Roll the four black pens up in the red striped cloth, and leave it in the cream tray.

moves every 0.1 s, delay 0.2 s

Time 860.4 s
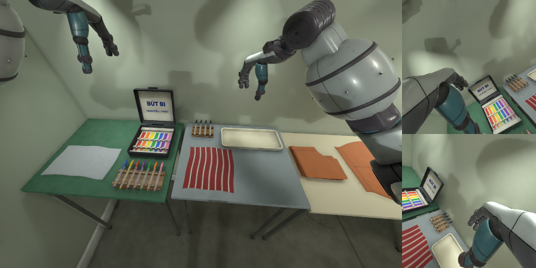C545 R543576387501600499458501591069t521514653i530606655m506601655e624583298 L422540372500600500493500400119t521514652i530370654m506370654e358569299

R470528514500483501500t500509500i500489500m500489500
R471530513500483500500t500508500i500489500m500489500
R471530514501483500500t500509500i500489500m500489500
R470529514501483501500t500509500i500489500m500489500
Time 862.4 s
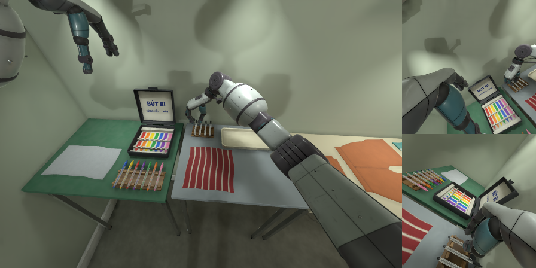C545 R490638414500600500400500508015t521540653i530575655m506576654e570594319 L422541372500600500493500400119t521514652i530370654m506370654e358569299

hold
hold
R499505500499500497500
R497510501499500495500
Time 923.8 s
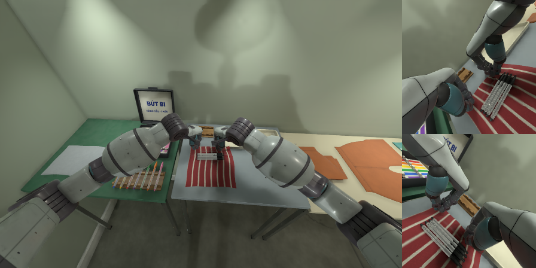C545 R522652377500600501477500597000t520554652i530564654m506563654e615619278 L490652379500600500456500410000t520447653i530435655m506437654e385616291

Rt503514495i499490496m500496498 Lt504481493i499514495m500505498
Rt503512496i499491497m500497499 Li499513495
Rt502509497i499493497m501498499 Lt502491497i499507497m500502499
Rt503508497m501498499 Lt502493498i499505498m500501500
Rt503507498i499494498 Li499506497m500501499
Rt503510496i499492497 Lt503492497
Rt503512496i499491497m500497498 Lt503492498i500506498
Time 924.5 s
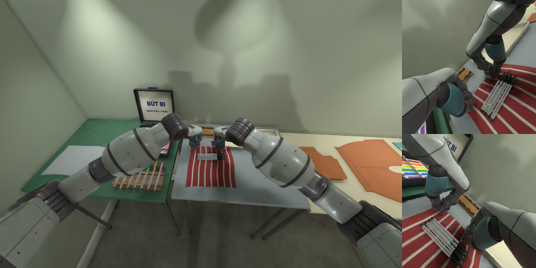C545 R522652377500600501477499597000t520554652i530564655m506563654e615619278 L490652379500600500456500410000t520447653i530435655m505437654e385616291

Rt503510497i500492497 Lt503488496i499509497m501503499
Rt503512496i500491496 Lt503485494i499512495m501504498
Rt503510497i500492497 Lt503490497i499508497m501502499
Ri499492497 Lt503491497m500502499
Rt503511496i499491497 Lt503488496i500510497m500503499
Rt503510497i499492497 Lt503489496i500509496
Rt503509497m500498499 Lt503491497i500508497m500502499
Ri499493497 Lt502494498i499505498m500501499
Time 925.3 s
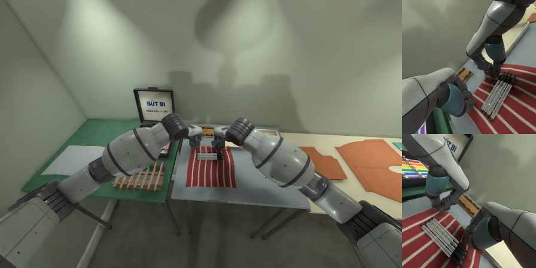C545 R522652377500600501477499597000t520554653i530564655m506563654e615619278 L490652379500600500456500410000t520447653i530436655m506437654e385616291

Rt502508497 Lt503491497i499507497m500502499
Rt502509497
Rt503510497i499492497 Lt503490497i499508497
Rt503511496i499491497m501497499 Lt503489496i499509497m501503499
hold
Rt503509497i500492497 Lt503491497i499508497m500502499
Rt503508497i500493497m500498499
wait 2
Rt503513495i499490496m500496498 Lt503491497
Rt503514495i499489496
Rt503515495
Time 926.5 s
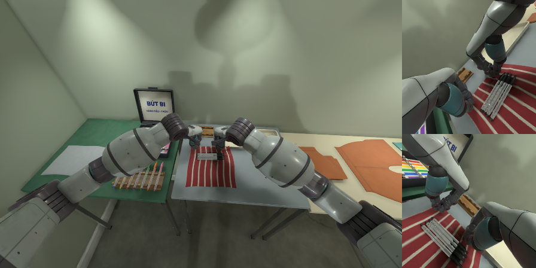C545 R522652377500600501477500597000t520554652i530564655m506563654e615619278 L490652379500600500456500410000t520447653i530435655m506437654e385616291

Rt503514495
Rt503511497i500492497m500497499
Rt503507498i500494498m500498499
hold
Rt502504499i499496499m501499500
Ri499496498
Rt502503499
Rt502502499i500497498m500500499
Rt502505498i500495498m500499499
Rt503511496i499492497m500497498
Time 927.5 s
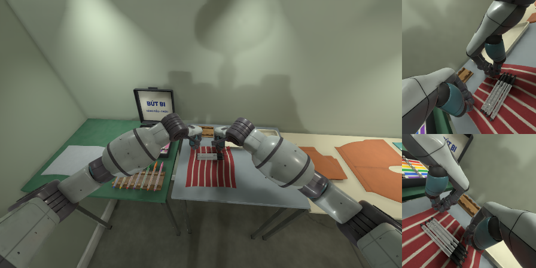C545 R522652377500600501477499597000t520553653i530565654m506564654e615619278 L490652379500600500456500410000t520447653i530435655m506437654e385616291

Rt503516494i499488495m500495497
Rt503516494
hold
Rt504516494i499488495
Rt503513495i499491496m501498498 L500500501500498500500t503494498i500505498m500499499
Rt502499499i499502499m500507500 L499500501500495500500t502507500i500491501m500491500
Rt502483501i500514500m500516502 L498501502500493500500t502520501i500480500m499474503
Rt502479502i500511500m500513501 L497501502501491500500t502526501i500477500m500479502
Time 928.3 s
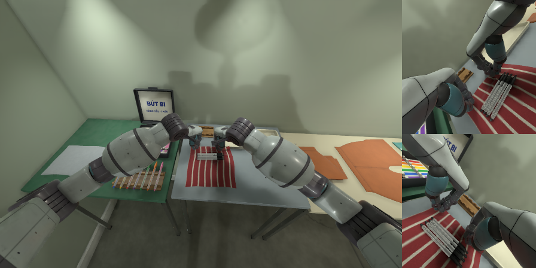C545 R522652377500600501477499597000t520555652i530565654m506564653e615619278 L490652379500600500458500409000t520447653i530435655m505436654e385617291

Rt501481502i500513501m500514501 L496501502500491500500t500521501m501485500
Ri500509501 L497501502500491500500i500491500m501493499
L497501502500492501500
L498502502500492501500t500502500
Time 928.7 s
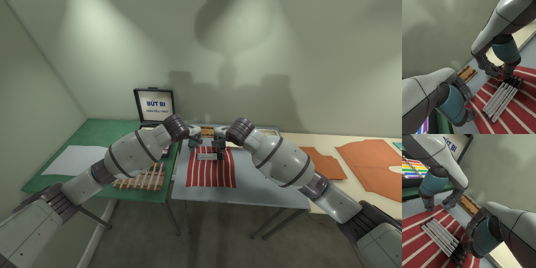C545 R522652377500600501477500597024t521535654i530578655m506580654e615619278 L489652380500600500469500405038t521471654i530412655m506414655e387619291

L499501502501493500500
hold
hold
hold
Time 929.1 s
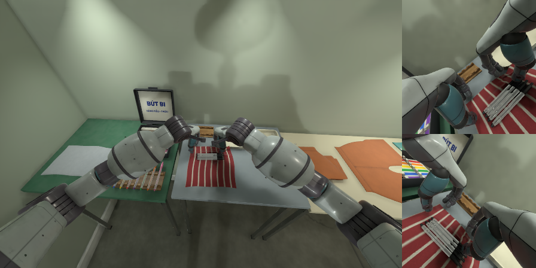C545 R522652377500600501477500597029t521533654i530583655m506583655e615619278 L488653381500600500479500402043t521474654i530410655m506410655e389621290

L499501500
L499502500
L499504500
L499505500
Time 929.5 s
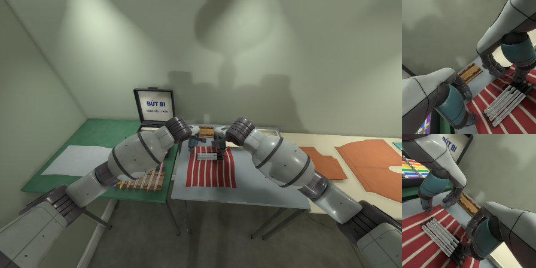C545 R522652377500600501477499597029t521533654i530583655m506583655e615619278 L488653381500600500479501402043t521474654i530410655m506410655e389621290

L500505500
L500504500
L500504500
L499504500
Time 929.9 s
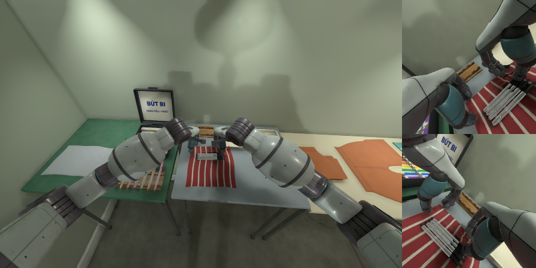C545 R522652377500600501477500597029t521533654i530583655m506583655e615619278 L488655381500600500479500402043t521474654i530410655m506410655e389621289

L500503500
L500502500
hold
hold
hold
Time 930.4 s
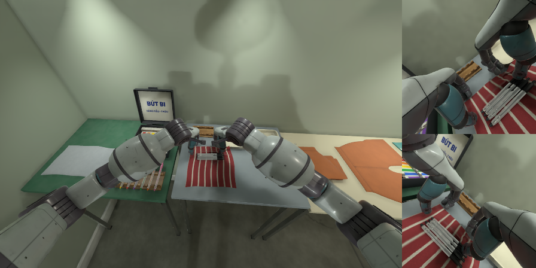C545 R522652377500600501477499597029t521533654i530583655m506583655e615619278 L488656381500600500479500402043t521474653i530410655m506410655e389622289

L500503500
Li500500499
Lt501500499
L500504500
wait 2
Lt501498500m500501499
Lt501494500i500503500m500503499
Lt501489499i500506499m500504499
Lt501488498i500506499m500504499
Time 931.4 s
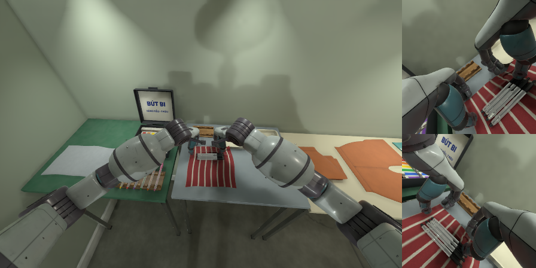C545 R522652377500600501477499597029t521533654i530583655m506583655e615619278 L488656381500600500479500402042t521474653i530411654m506411654e389622289

L500503501500500500500t501492499m500503500
Lt500502501i500498501m500501501
Lt499508502i500496501m500499501
Lt499507502i500497502m500500501
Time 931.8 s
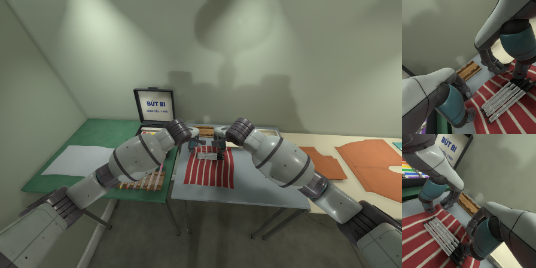C545 R522652377500600501477499597029t521533654i530583655m506583655e615619278 L488656381500600500479500402027t522464651i530416653m506415654e389622289

Li500498501
hold
Lt500501500i500501500m500501500
L499504499
L499504497499500501500
L499504496498500501500m500499500
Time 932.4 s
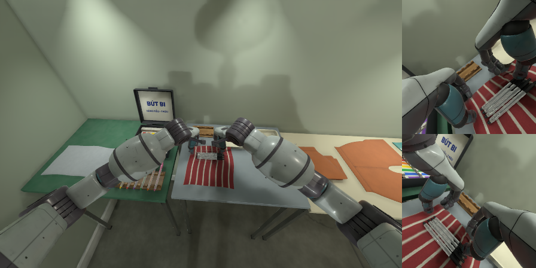C545 R522652377500600501477499597029t521533654i530583655m506583655e615619278 L488656381500600500479500402033t521468653i530414655m506416655e389622289

Li500501500
hold
hold
L499504498t500498501i500504500m500503500
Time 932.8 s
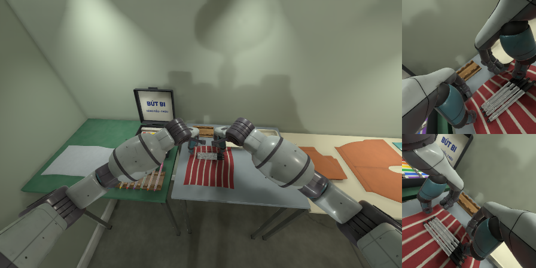C545 R522652377500600501477499597029t521533654i530583655m506583655e615619278 L488656380500600500479500402035t521469653i530413655m506415655e389622289

L499504496t500498500i500503500m500501500
L499505495t501489498i500509498m500504499
Lt502480494i500515496m500507497
L499504498t502479494i500516496m500508497
Lt501486496
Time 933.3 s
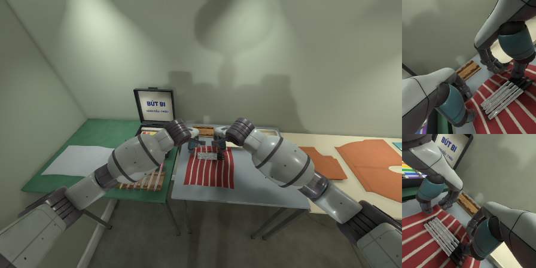C545 R522652377500600501477499597029t521533654i530583655m506583655e615619278 L487656379500600499479499402019t522459651i530420653m506419654e388622288

Lt500497500i500503500m500502500
Lt499504502i500498501m500501501
Lt499507503i500497502m500500502
Lt499507503i500496502
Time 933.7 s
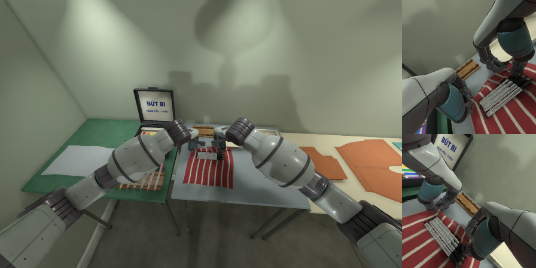C545 R522652377500600501477499597029t521533654i530583655m506583655e615619278 L487657379500600499479499402002t523449649i530429652m506424652e388622288

Lt499506502
hold
Lt500503501
Lt500496499i500501500m500502500
Lt501488497i500506499m500505499
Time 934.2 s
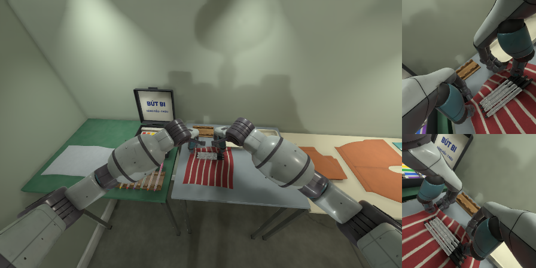C545 R522652377500600501477499597029t521533654i530583655m506583655e615619278 L487656379500600499479499402010t522456651i530427653m506425653e388622289

Lt502483494i500510497m500507498
Lt502485495i500510497
Li499509497m500504499
Li499509497
Lt501488496m500502500
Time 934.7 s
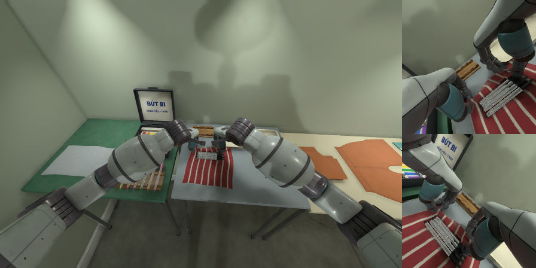C545 R522652377500600501477499597029t521533654i530583655m506583655e615619278 L487656379500600499479499402000t522448650i530430652m506431652e388622288

Li500510497m500502500
Li500511497
Lt502487495m500502499
Li499512496m500503499
Lt502486495
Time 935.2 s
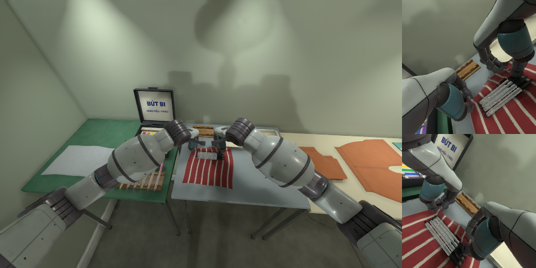C545 R522652377500600501477499597029t521533654i530583655m506583655e615619278 L487656379500600499479499402000t522448650i530431653m506434652e388622289

Rt500503500i500498500m500499500
R500500502t500502500m500498500
R499500505i500498500m500497500 Li500512496
R498500506 Lt503485494
R497500506499499500500 Li500513495
R497501506 Lm500503499
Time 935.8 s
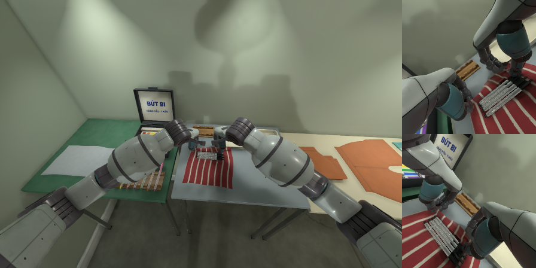C545 R522652379500600501477499597025t521535654i530581655m506581655e614619279 L487656379500600499479499402000t521448650i529430654m506434652e388622289

R498501506
R498502505
R499502504 L500503500
R500503502
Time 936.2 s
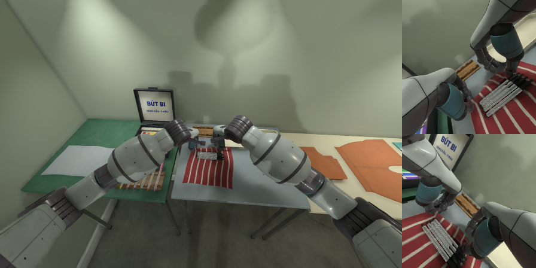C545 R521652381500600500476500597025t521535654i530581655m506580655e613618280 L487656379500600499479499402000t522448651i530431654m506435652e388622289

R500504500
R500505500
R500506500
R500507500
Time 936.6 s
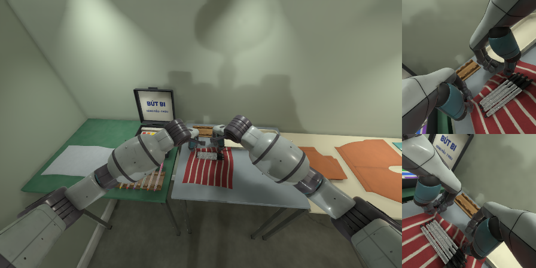C545 R521654381500600500476500597025t521535654i530581655m506580655e612619280 L487656379500600499479499402000t522448651i530431654m506435652e388622289

R500507500
hold
R501502500
R500501500 L500500500500500500500
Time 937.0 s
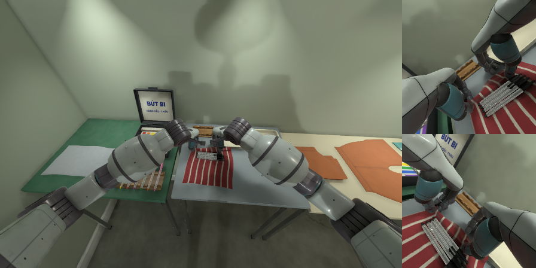C545 R521656381500600500476500597025t521535654i530581655m506580655e612620280 L487656379500600499479499402000t522448651i530431654m506435652e388622289

Rt500501500
Rt500501499
Ri500500499
hold
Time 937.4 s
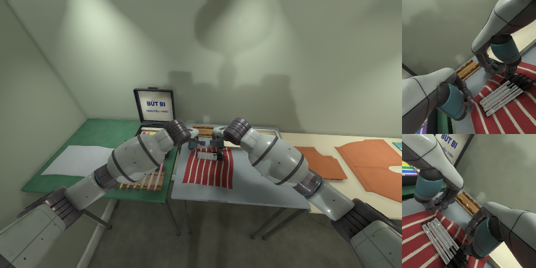C545 R521656381500600500476500597024t521536654i530580655m506580655e612620279 L487656379500600499479499402000t522448651i530431654m506435652e388622288

hold
R501501500
R501502500
R500504500t500498501i500502501
R500505500t500502500i500499500m500498500
Rt501506499i500497499m500497499 L500501501
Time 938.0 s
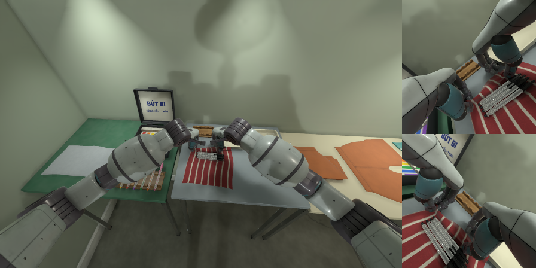C545 R521656381500600500476500597023t521536653i530580654m506580655e612620279 L487656379500600499479499402000t522448651i530431654m506435652e388622289

Rt501508498i500495499m500496499
R500504501t501506498i500497499m500498499
R500504501t500497501i500502501m500503501
Rt499493502i500504502
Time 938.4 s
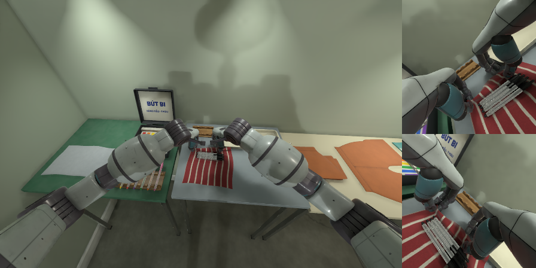C545 R521656381500600499476501597014t522542652i530576653m506577654e612620280 L487656379500600499479499402000t522448651i530431654m506435652e388622289

Rt499491502i500506502m500504501
Rt499492502m500503501
Rt499493501i500505501
Ri499505501m500501500
